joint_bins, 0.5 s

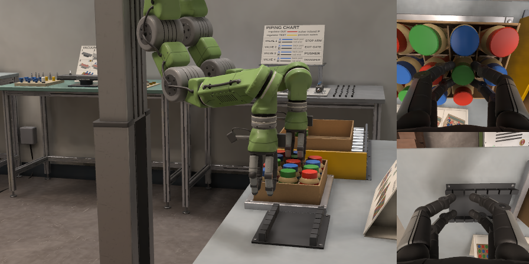R joints 41 -14 40 75 136 125 11, 363 -441 62, 0 -1 -100, 9 100 0, 24, tips 19 -20 146, 18 20 146, -18 20 146, -18 -20 147. L joints -30 0 26 72 139 120 73, 434 -10 36, -1 0 -100, 10 99 0, 27, tips 20 21 146, 18 -22 146, -18 -20 146, -18 20 146. Torso joints 848. Base. Camera 454 -1881 474, -17 97 -19, 99 17 -1

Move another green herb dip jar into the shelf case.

128 127 128 129 128 128 128 49 128 128 128 128 128 128 128 128 128 128 128 128 135 114 150 140 109 160 102 92 127 135 128 128 121 128 128 119 128 128 136 128 128 128 128 128
